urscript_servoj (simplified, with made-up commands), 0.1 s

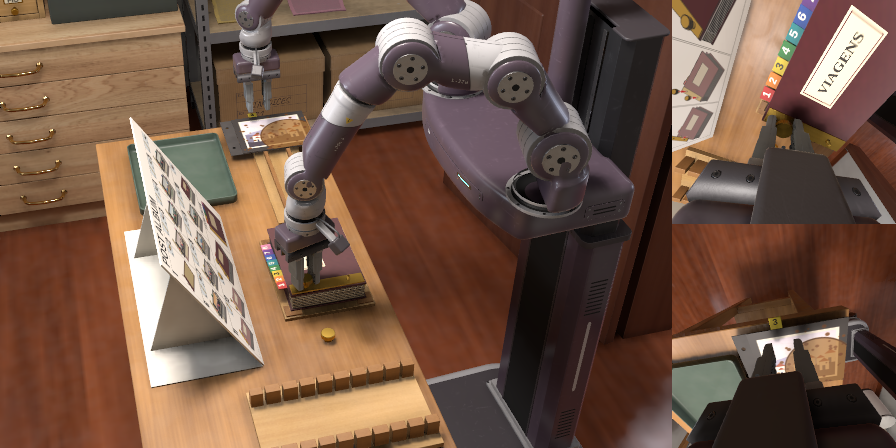R joints 46 45 24 77 1 34 46, 376 -514 925, 0 1 -100, -100 5 0, 28. L joints -16 34 33 85 0 28 -61, 450 78 932, -1 0 -100, -97 -23 0, 23. Torso joints 794. Base. Camera 842 1343 2129, -26 -73 -63, -95 32 2
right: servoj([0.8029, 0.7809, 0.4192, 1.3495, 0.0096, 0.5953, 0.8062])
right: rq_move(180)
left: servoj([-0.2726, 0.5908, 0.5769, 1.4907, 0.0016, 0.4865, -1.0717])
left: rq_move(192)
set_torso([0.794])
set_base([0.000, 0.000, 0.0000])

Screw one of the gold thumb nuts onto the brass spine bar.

left: servoj([-0.2736, 0.5914, 0.5781, 1.4912, -0.0058, 0.4846, -1.5352])
left: rq_move(213)
set_base([0.000, 0.000, 0.0005])
